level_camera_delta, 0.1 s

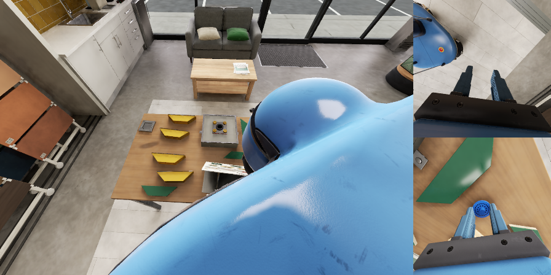R 373 818 608, 0 100 0, 54 0 84, 32. L -440 821 -375, 0 100 0, -95 0 -33, 40. Base. Camera 854, 0 84 54, 100 0 0

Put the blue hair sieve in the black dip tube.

R500504500500500500500 L500500500 B500500500
